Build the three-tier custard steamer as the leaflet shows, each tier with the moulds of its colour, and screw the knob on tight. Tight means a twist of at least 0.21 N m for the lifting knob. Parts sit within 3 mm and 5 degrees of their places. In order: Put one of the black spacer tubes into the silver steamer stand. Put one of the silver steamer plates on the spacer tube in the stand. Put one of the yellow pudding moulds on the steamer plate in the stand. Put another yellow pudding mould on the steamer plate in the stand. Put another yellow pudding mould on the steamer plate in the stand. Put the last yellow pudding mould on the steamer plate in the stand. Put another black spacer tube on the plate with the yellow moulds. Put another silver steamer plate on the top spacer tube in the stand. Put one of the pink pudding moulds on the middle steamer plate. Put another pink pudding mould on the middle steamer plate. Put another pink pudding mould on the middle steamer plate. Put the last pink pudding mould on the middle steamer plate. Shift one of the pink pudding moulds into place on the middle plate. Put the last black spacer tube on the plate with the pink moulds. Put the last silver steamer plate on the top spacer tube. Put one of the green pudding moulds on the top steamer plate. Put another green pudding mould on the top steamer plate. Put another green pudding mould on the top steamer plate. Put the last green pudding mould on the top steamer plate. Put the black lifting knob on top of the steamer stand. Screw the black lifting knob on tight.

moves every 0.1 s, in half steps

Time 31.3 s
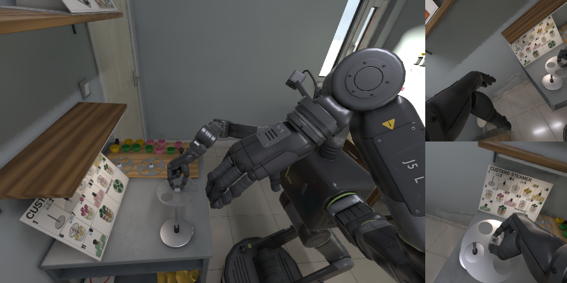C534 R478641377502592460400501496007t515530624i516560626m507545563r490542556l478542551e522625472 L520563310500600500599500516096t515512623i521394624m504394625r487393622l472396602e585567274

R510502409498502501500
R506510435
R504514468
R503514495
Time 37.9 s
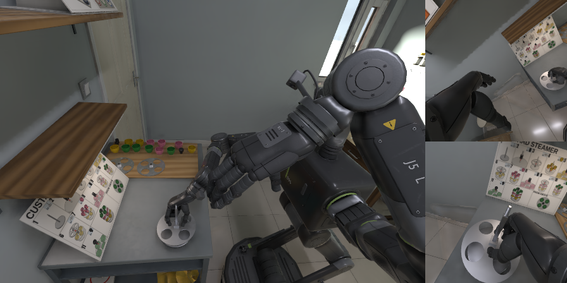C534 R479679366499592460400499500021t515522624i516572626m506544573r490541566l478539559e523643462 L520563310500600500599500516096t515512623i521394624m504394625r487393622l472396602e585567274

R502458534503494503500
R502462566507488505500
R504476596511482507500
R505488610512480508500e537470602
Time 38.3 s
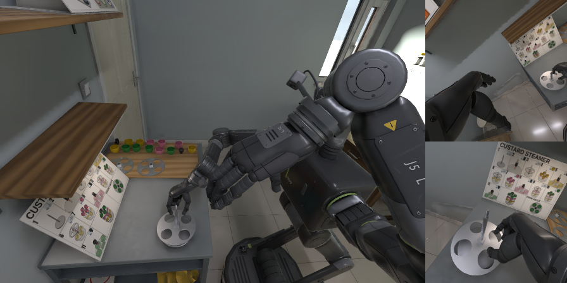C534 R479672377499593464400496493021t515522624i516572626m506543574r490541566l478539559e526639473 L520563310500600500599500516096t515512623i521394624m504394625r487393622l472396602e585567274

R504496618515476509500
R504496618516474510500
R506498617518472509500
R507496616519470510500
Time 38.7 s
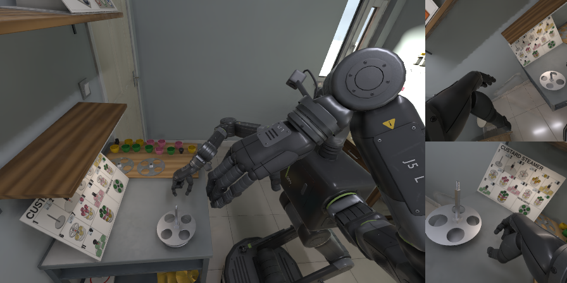C534 R479672398498596473403491477021t515522624i516572626m506543574r490541566l478539559e536633493 L520563310500600500599500516096t515512623i521394624m504394625r487393622l472396602e585567274

R506496617517470512500
R505496616519468513500t500497500i500502499
R506498617520468512500t500492500i500508499
R507498616520468512500t500488500i499512500
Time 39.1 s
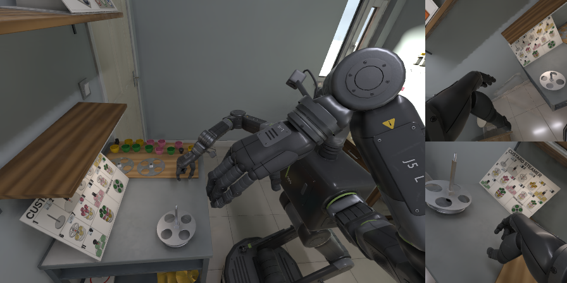C534 R480671425494599486413488453025t515519624i516575625m506543574r490541566l478539559e550628508 L520563311500600500599500516096t515512623i521394624m504394625r487393622l472396602e585567274

R507498616520468512500
R505498616521466513500
R505498616521468513500
R506498617520468512500
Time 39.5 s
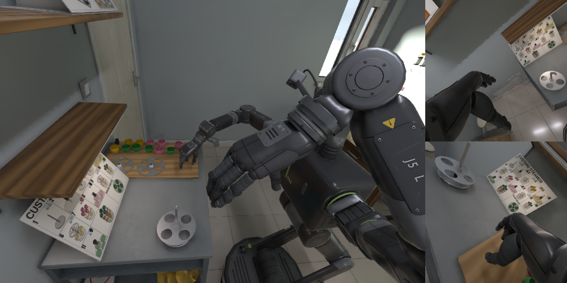C534 R481671449487599498426489433039t515510624i515584626m506543574r490541566l478539559e564623516 L520563311500600500599500516096t515512623i521394624m504394625r487393622l472396602e585567274

R507498619520468512500
R506498617520468512500
R506498617519470510500
R506498617518472509500
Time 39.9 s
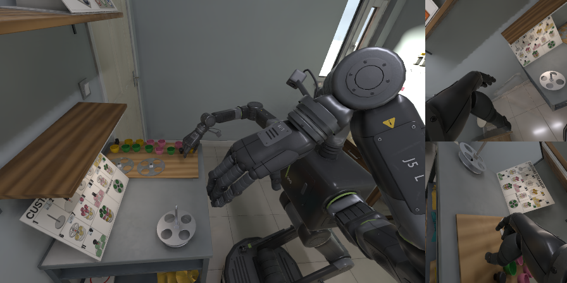C534 R482671473478597507443493418039t515509624i515584626m506543574r490541566l478539559e575619520 L520562311500600500599500516096t515512623i521394624m504394625r487393622l472396602e585567274

R506498617516476510500
R506500614516478510500
R506504601512480508500
R503508583509484505500
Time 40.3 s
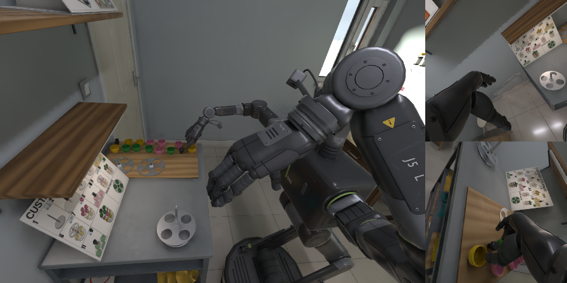C534 R483672496471595512456498410039t515509624i515584626m506543574r490541566l478539559e580617522 L520562311500600500599500516096t515512623i521394624m504394625r487393622l472396602e585567274

R502514550
R501516520
R501512502503500500500
hold
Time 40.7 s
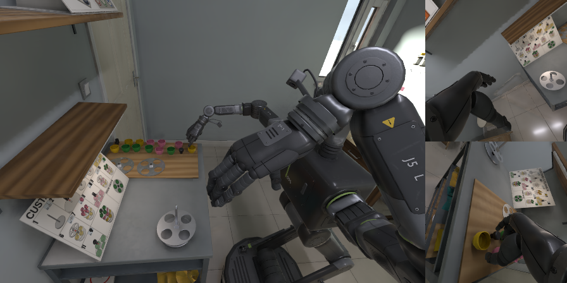C534 R483675503469594513460500408039t515509624i515584626m506543574r490541566l478539559e580617522 L520562311500600500599500516096t515512623i521394624m504394625r487393622l472396602e585567274

hold
hold
hold
hold
R499498496
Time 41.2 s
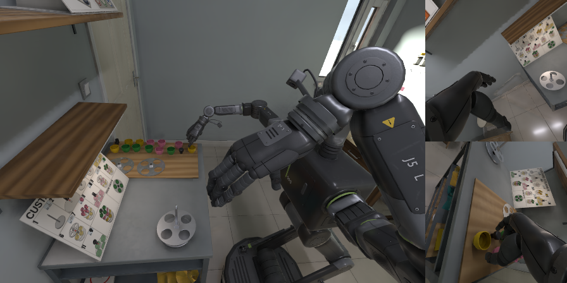C534 R483675503469594514460500408039t515509624i515584626m506543574r490541566l478539559e580617522 L520562311500600500599500516096t515512623i521394624m504394625r487393622l472396602e585567274

R498498494
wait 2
R500496497
hold
R500498497
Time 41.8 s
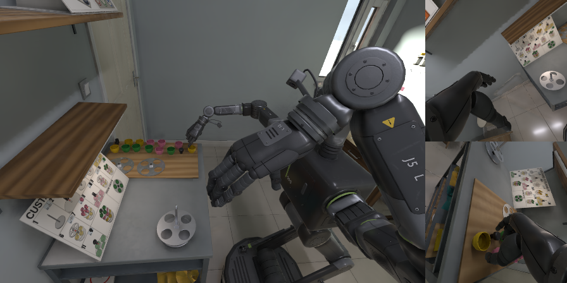C534 R482675503469594514460500408039t515509624i515584626m506543574r490541566l478539559e580617522 L520562311500600500599500516096t515512623i521394624m504394625r487393622l472396602e585567274

R502508499
R502520499
R502534499
R500542497t500504500i500498500
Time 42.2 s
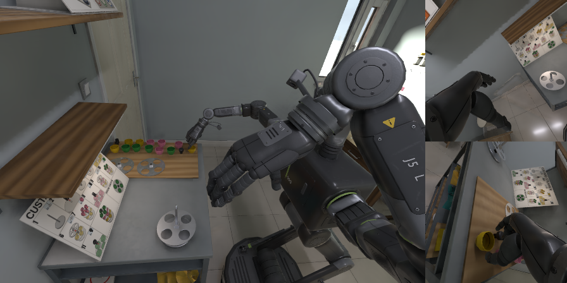C534 R483679503469594514460500408039t515509624i515584626m506543574r490541566l478539559e579618522 L520562311500600500599500516096t515512623i521394624m504394625r487393622l472396602e585567274

R502538496t500507500i500496500
R502524499i500496500
Rt500504500i500495500
R502500499t500503500i500495500
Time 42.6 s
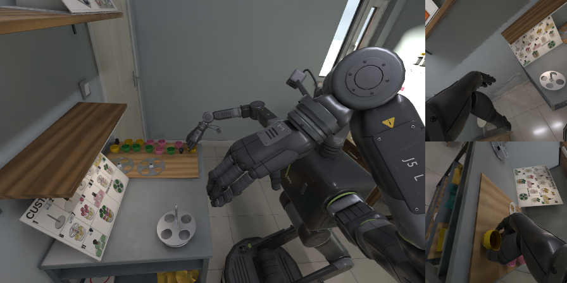C534 R483684503469594514460500408030t515516624i515579626m506543574r490541566l478539559e579619522 L520562311500600500599500516096t515512623i521394624m504394625r487393622l472396602e585567274

Rt500503500i500495500
Rt500499500i500499500
Rt501504499i501495499m500500499r500500499
R499494493t501509499i501491499m500500497r500500497l501500498
R500484482t501510499i501490499
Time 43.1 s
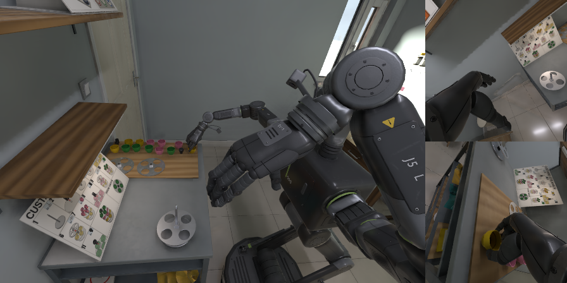C534 R483684502469594514460500408028t515517624i515577625m506543572r490541564l479539558e579618522 L520562311500600500599500516096t515512623i521394624m504394625r487393622l472396602e585567274

R501472463t500511499i501490499m500500497r500500497l501501497
R503462438i501489499m500500497r500500497
R507458414m500500497l500500498
R508458400m500500497r500500497l500500498
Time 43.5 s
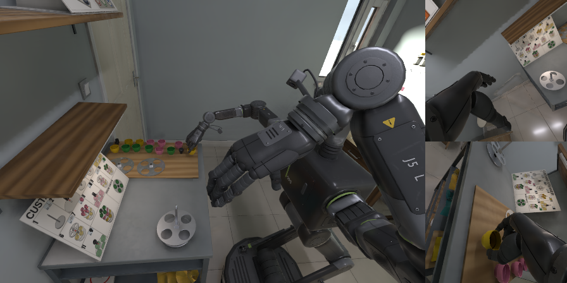C534 R484677489469594514460500408027t515517624i515576626m506543568r490541561l479540555e579618522 L520562311500600500599500516096t515512623i521394624m504394625r487393622l472396602e585567274

R507458393
R506458388m500500497r499500497l500501498
R508458390
R508458390498498501500m500500497r500501497l500501498
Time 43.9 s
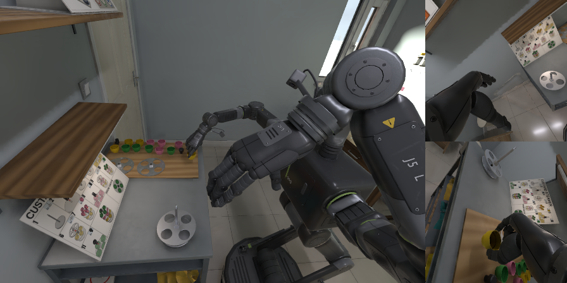C534 R485669467469594514460500408027t515517624i515576626m506543565r490541558l478541553e576619521 L520562311500600500599500516096t515512623i521394624m504394625r487393622l472396602e585567274

R508456390
R508458390
R509458391m500501499r499501499l500501499
R508460390e433512469
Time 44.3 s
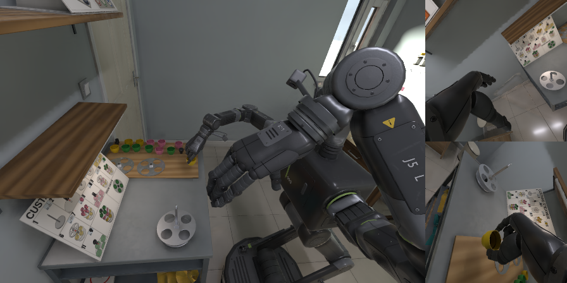C534 R486661446468594513460500408028t515517624i515576626m506544563r490542556l478542551e565622517 L520563311500600500599500516096t515512623i521394624m504394625r487393622l472396602e585567274

R509460389e427508462
R509462389e421502454
R512466389e419506445
R511468387e415504435
